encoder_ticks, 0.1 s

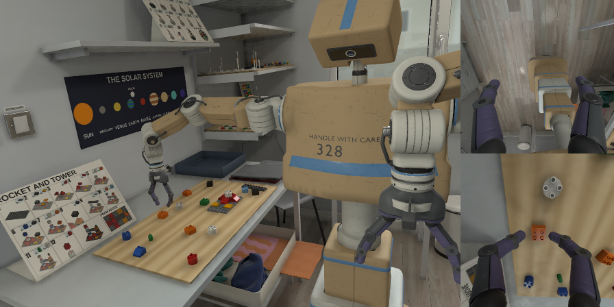R joints 71 105 -108 55 -60 25 -46, 31 -761 67, 0 0 -100, -1 100 0, 39, tips 0 -28 146, 0 27 146. L joints 120 10 -109 94 -74 28 -96, 392 121 233, 0 0 -100, 0 -100 0, 126, tips 0 75 146, 0 -74 147. Torso joints 501. Base. Camera 926 105 591, -83 -48 -27, -47 87 -10
2854,3247,819,2671,1361,2336,1530,39,0,-28,146,0,27,146,3419,2158,803,3122,1210,2363,953,126,0,75,146,0,-74,147,501,0,0,2048

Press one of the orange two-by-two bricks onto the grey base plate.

2855,3250,818,2674,1362,2336,1530,39,0,-28,146,0,28,146,3420,2160,805,3127,1210,2361,957,126,0,75,146,0,-74,147,501,14,1,2048
